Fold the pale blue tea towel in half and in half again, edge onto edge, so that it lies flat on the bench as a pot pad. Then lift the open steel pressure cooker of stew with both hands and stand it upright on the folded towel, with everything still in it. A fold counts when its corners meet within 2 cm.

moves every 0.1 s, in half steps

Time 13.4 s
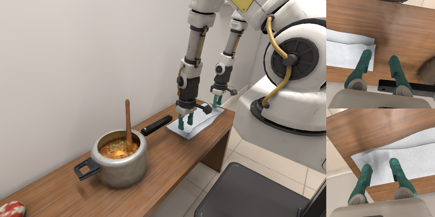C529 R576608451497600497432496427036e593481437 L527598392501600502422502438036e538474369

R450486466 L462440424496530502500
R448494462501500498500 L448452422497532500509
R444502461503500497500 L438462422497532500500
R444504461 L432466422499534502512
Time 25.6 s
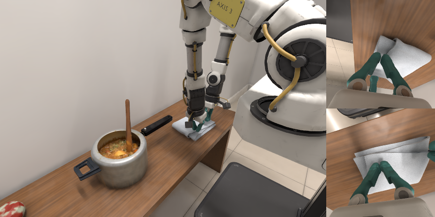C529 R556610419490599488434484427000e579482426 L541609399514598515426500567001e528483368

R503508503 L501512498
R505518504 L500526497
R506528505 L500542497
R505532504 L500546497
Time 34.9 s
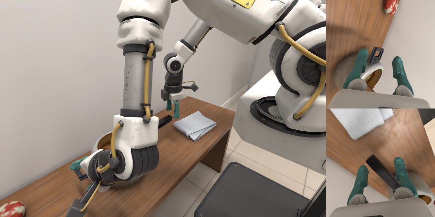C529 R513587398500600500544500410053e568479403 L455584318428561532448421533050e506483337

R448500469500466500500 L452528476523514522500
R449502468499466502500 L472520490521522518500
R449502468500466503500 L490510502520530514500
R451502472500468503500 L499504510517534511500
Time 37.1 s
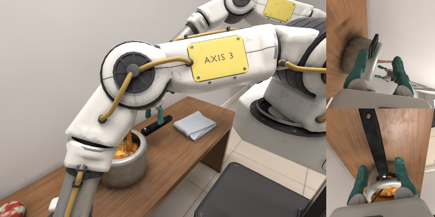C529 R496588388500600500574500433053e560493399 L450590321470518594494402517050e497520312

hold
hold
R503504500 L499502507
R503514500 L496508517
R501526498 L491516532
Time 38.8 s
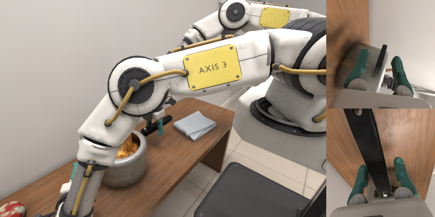C529 R496601387500600500574500433045e558502398 L445598334470518594494402517038e497525317

L502496501500500500460
R502498501500500500466 L501498498500500500474
hold
hold
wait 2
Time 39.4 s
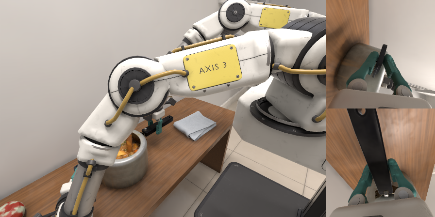C529 R496601388501600500574499433026e558502398 L445598335470517594494402517009e497525317

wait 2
R500490500 L501492498
R500482500 L503484500
R503468503 L504470501
R507454504 L508452506
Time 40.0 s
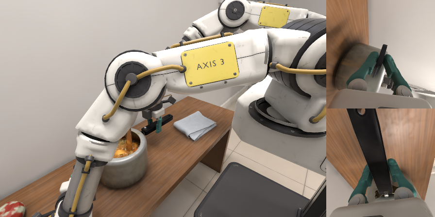C529 R496600388501600500574499433026e558500398 L445597334469518593494402517009e496523317

R517442511 L515440513
R526438519 L526438522
R540434533 L540438533
R551442545 L551444545
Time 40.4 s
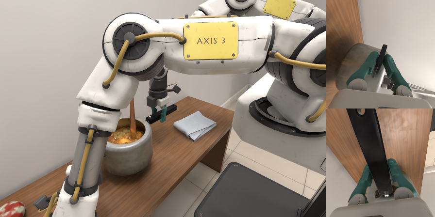C529 R501588392501600500574499433026e562489401 L451585339469518593494402517009e496511323

R566454558 L565456560
R575470566 L574470567
R584482571 L583482572
R588488576 L588488576
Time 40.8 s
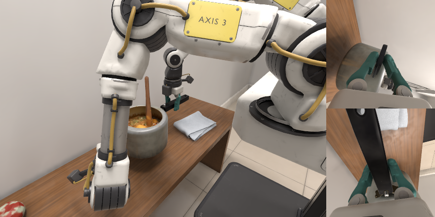C529 R516584406500600499574500432026e571477409 L465581352469518593494402517009e498501333

R590492576 L589492577
R588492576 L588492576
R589494575 L588492576
R589494577 L589494577
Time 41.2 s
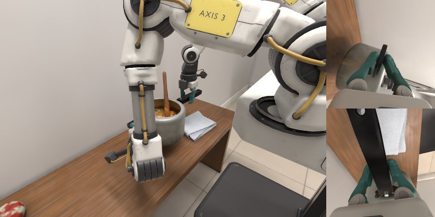C529 R533584421500600499574500433026e580471416 L482581368469518593494402517009e502497342

R590492576 L589494577
R588492576 L589494575
R589494575 L589494575
R584498574 L586496572
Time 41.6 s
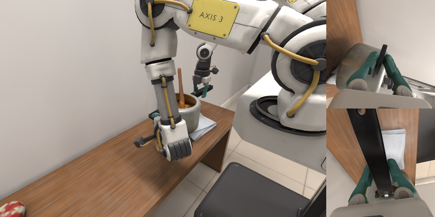C529 R550584436500600499574499433026e591467422 L499581383469518593494402517009e506495350

R580502567 L581504568
R570510559 L572512560
R560518550 L560520550e509532526
R546524539 L546526539e505534519
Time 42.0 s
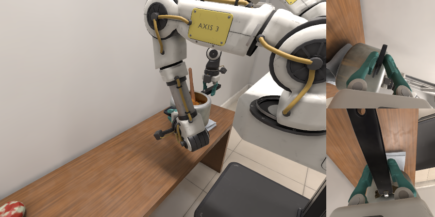C529 R563589447500600499574499433026e598468429 L512585394469518593494402517009e509500357

R531528526 L532530524
R521528515 L521530515
R512522507 L513524506
R506514502 L506518502500500500500
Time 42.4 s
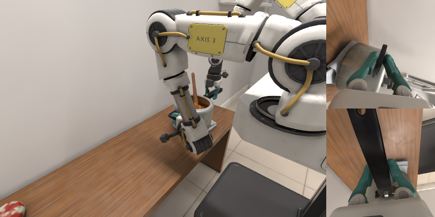C529 R567595451501600499574499433026e598473433 L516592397470518594494402517009e509507360

R503506500 L503512500
R501500498 L501504498
R500496500502498501500
L501498498
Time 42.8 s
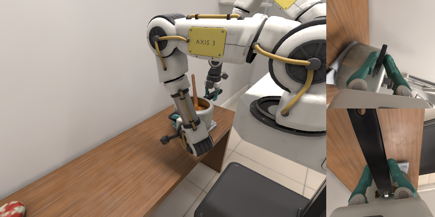C529 R567597451501600500574499433026e597474434 L516593397469518594494402517009e509510360

hold
R501494498
hold
R501500498502500501528 L501502498500500500540
L501502498500500500540
L500500500500500500540
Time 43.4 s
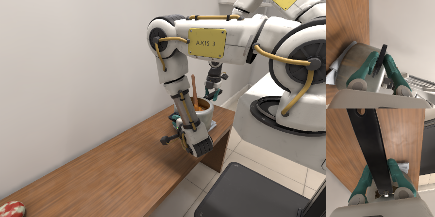C529 R567597451500600500574500432026e596474434 L516594397469517594495401516009e509510360

L500498500498500499540
L501498498498500499540
L501498498500500500527
hold
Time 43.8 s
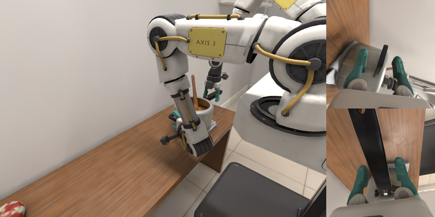C529 R567597451500600500574500433054e596474434 L516594397469518594494402517049e509510360

hold
R501492498 L504496493
R501478498 L507494480
R500456500 L512490461
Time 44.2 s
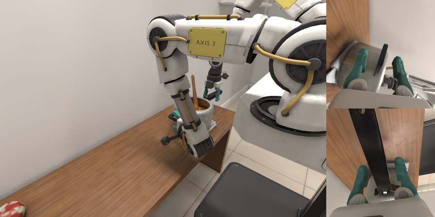C529 R567596450500600500574500433054e597473433 L517594396469518594494402517050e509510360

R500436500 L519486443e489504485
R500426500 L524476431e476502464
R501426498 L524466428500500500500e465496442
R500436497 L519464440e465488436
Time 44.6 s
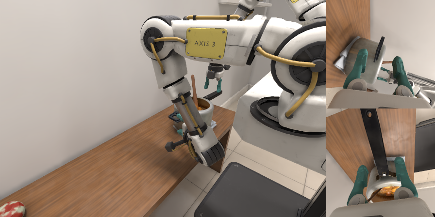C529 R567583451500600501574501433054e604465428 L521590384469518593494402517050e505510354

R501452498 L513468456e472488443
R500472500 L509480474e481492458
R500486500 L505488488
hold
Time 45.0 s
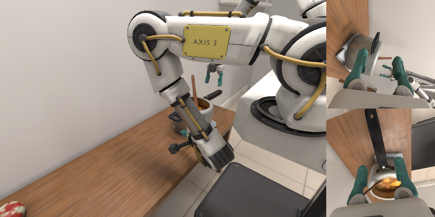C529 R567576451500600500574500433054e607461425 L523585378469518593494402517050e501508345

hold
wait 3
L501500498
hold
hold
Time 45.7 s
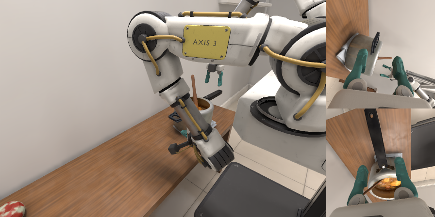C529 R567576450500600500574500433054e607461425 L523585377470518594494402517050e501509345

hold
hold
hold
hold
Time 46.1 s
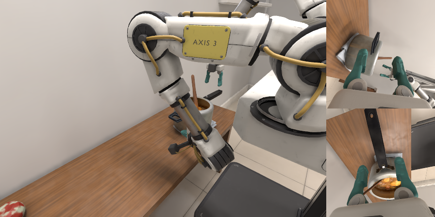C529 R567576450500600500574500433054e607461425 L523585377470518594494402517050e501509345

hold
hold
hold
hold
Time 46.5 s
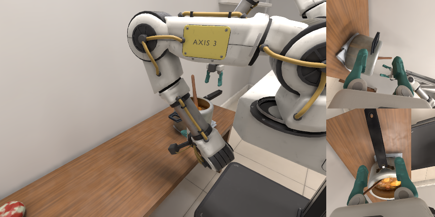C529 R567576450500600500574500433054e607461425 L523585377470518594494402517050e501509345

done
